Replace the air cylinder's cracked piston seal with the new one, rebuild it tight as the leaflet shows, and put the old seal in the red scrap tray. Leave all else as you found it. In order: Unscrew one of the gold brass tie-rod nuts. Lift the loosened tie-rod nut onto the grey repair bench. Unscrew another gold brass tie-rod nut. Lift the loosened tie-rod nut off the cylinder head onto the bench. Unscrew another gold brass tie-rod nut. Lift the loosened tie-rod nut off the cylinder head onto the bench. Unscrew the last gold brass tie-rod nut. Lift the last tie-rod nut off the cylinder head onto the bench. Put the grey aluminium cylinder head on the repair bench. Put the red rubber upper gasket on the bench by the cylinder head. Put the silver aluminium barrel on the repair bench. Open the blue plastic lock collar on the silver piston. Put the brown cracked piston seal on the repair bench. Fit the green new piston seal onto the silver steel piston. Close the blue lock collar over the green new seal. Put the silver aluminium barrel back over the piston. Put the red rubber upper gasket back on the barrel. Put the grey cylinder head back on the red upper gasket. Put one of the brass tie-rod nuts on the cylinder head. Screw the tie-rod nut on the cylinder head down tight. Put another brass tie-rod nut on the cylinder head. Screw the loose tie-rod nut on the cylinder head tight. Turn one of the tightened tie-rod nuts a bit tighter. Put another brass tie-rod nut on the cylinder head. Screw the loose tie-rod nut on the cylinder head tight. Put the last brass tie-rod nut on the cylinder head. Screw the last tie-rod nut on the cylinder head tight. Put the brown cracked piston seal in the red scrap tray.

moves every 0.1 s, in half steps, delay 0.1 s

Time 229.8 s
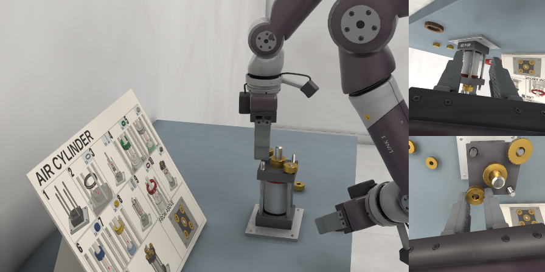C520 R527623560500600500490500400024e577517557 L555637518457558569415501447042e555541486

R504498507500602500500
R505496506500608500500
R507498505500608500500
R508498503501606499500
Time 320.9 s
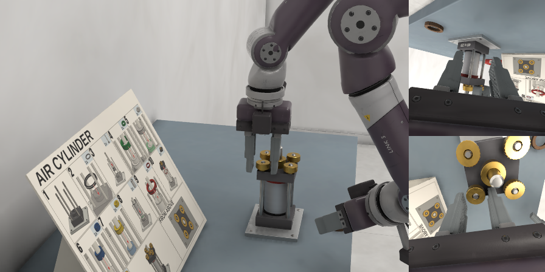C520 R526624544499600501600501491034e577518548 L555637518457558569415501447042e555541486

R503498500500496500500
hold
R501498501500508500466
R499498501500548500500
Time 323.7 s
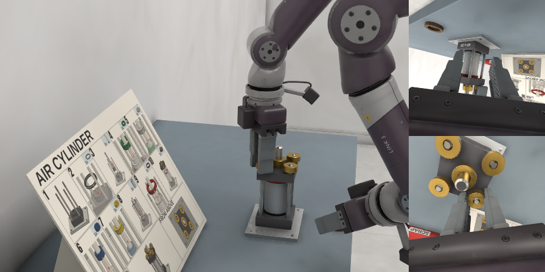C520 R526624547499600501523501403025e577518549 L555637518457558569415501447042e555541486

hold
R503498500500508500500
hold
hold
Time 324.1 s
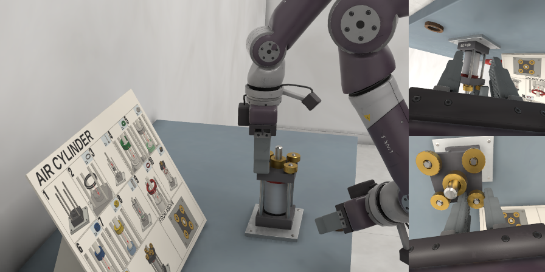C520 R526624547500600501490501400025e577519549 L555637518457558569415501447042e555541486

hold
hold
R501498499500452500510
R503498497500402500500
R503498497500380500500
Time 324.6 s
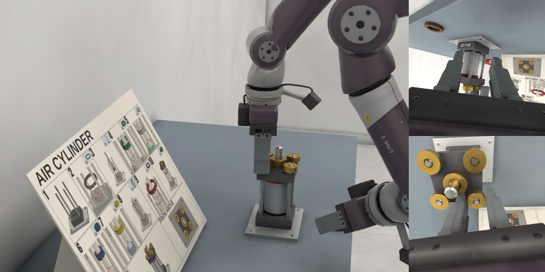C520 R526624547500600501502501400035e577519549 L555637518457558569415501447042e555541486

R503498500500378500500
R503498500500378500500
R503498500500394500465
R503498500500476500500
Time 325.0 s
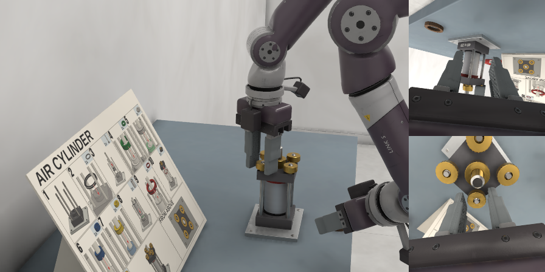C520 R526624546499600501570501429035e577518549 L555637518457558569415501447042e555541486

R501498501501564501500
R500498503499614501500
R501498501499626501500
R503498503500624500500
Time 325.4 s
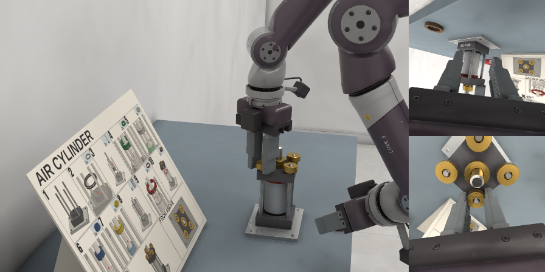C520 R526624546499600501562501422025e577518549 L555637518457558569415501447042e555541486

R503498503500616500500
R504498502500574500500
R503498500500532500500
hold
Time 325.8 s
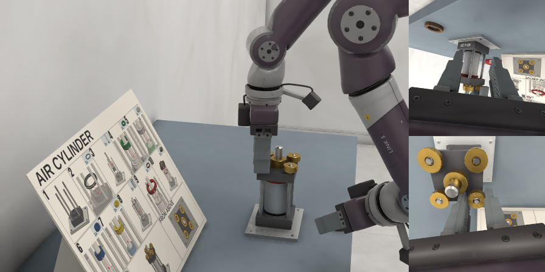C520 R526624547499600501496501400026e577519549 L555637518457558569415501447042e555541486

hold
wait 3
R503498497
hold
hold
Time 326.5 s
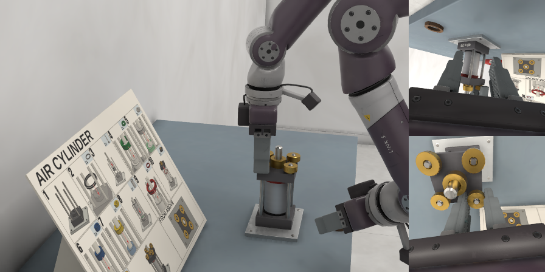C520 R526624547500600501490501401025e577519549 L555637518457558569415501447042e555541486

R503498497500452500510
R502498496500404500500
R502498496500380500500
R504498499500378500500
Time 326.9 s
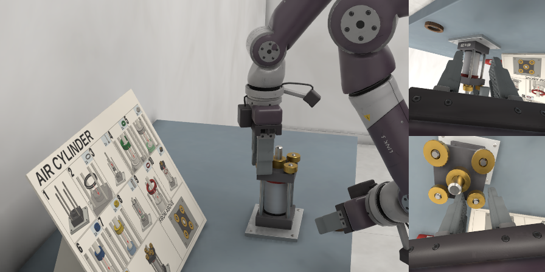C520 R526624546500600501512501401035e577519549 L556637518457558569415501447042e555541486

R506498500500378500500
R504498502500392500465
R503498500500474500500
R501498501500564500500
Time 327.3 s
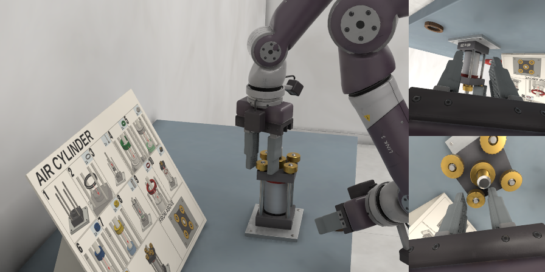C520 R526624546499600501588501452026e577518549 L555637518457558569415501447042e555541486

R501498501500614500500
R503498503499626501500
R504498502500626503500
R504498502500618500500
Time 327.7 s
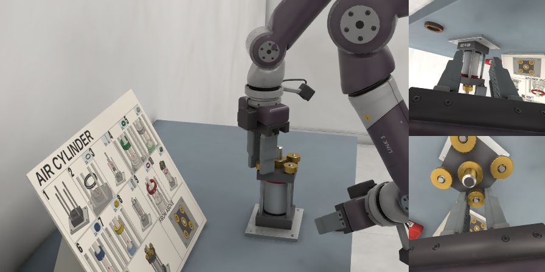C520 R526624546499600501554501416026e577518549 L555637518457558569415501447042e555541486

R504498499500576500500
hold
R503498497500508500500
hold
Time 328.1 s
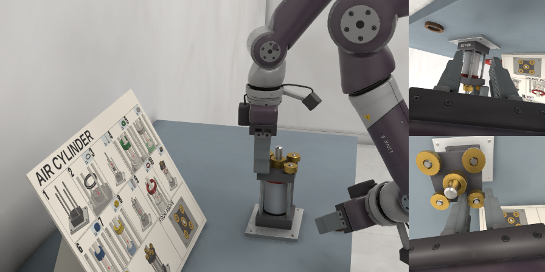C520 R526624547499600501490501400025e577518549 L555637518457558569415501447042e555541486

hold
hold
R503498497500500500510
R503498497500500500506
hold
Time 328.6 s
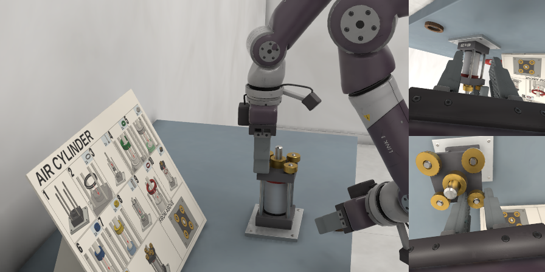C520 R526624547499600501489501401027e577518549 L555637518457558569415501447042e555541486

hold
hold
R501478501499500501500
R503448500
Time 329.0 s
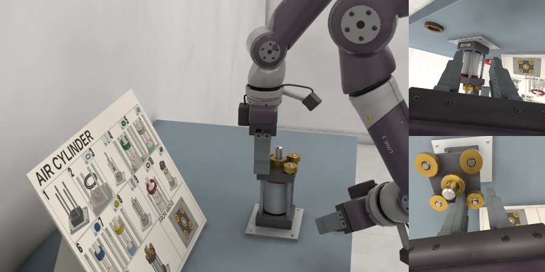C520 R526624546500600501489501401031e577518549 L555637518457558569415501447042e555541486

R513426502498500504500
R530422503498502507514
R555436506497504514500
R580460507498504521500
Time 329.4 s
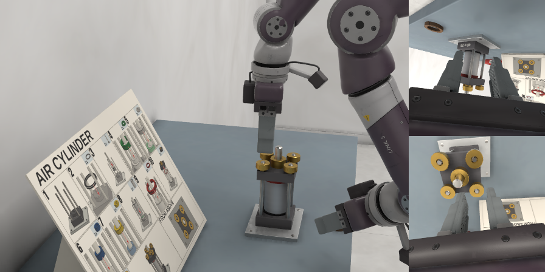C520 R528611546496600500489500401037e582507550 L555637518457558569415501447042e555541486

R593492509499504525500
R593520506498502527500
R585546503497498530500
R571562503500496530500
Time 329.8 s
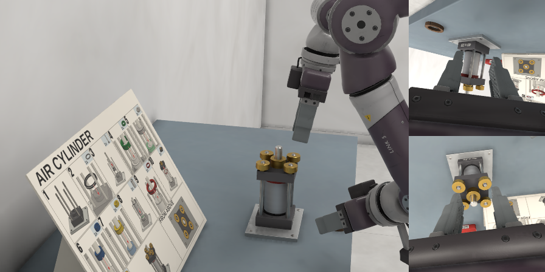C520 R545609548478598499487496401045e595494551 L556637518457558569415501447042e555541486

R562576502502492531500
R552582503503488535500e477578496
R544586503504484537500e465602497
R538588506507482537500
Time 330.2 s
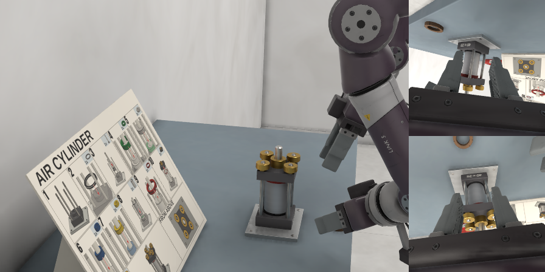C520 R558624548456590497494494400045e594503550 L555637518457558569415501447042e555541486

R530584505507484534500
R523576504506488527500
R514552503504494516500
R507524502
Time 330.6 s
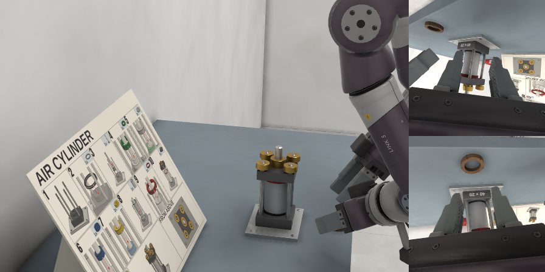C520 R564639549439579496504498400045e589528550 L556637518457558569416501447042e555541486

hold
hold
R490520495500498500500
R479538495
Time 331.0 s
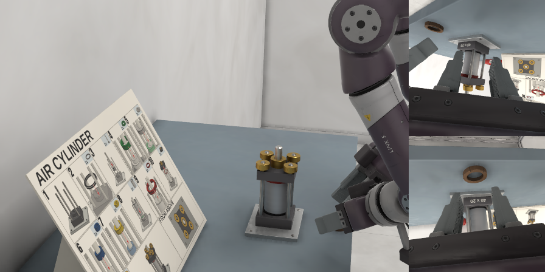C520 R565644549436576496506500400045e589533550 L556637518457558569415501447042e555541486

R483540497501498499500
R496528498
R503516500
hold
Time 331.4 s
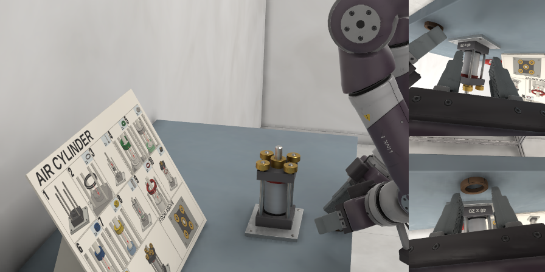C520 R561651548436577496507500400045e588539550 L555637518457558569415501447042e555541486

R503500500
hold
R503500500500500500460
R503498500500500500460
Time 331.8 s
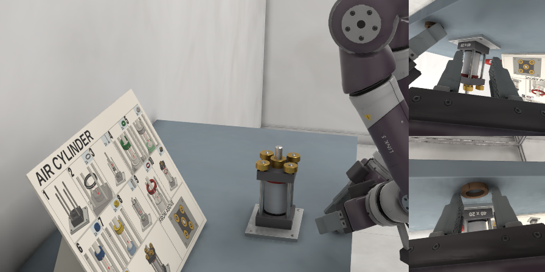C520 R562653548436577496507500400045e588540550 L556637518457558569415501447042e555541486

R503498500500500500462
hold
R495488515499506501500
R486468543497516503500
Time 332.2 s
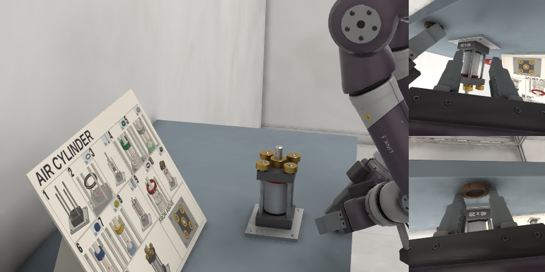C520 R562653548436577496507500400038e588540550 L556637518457558569415501447042e555541486

R479458571497526503500
R474460592499534501500
R466464602499536501500
R461468602499532501500
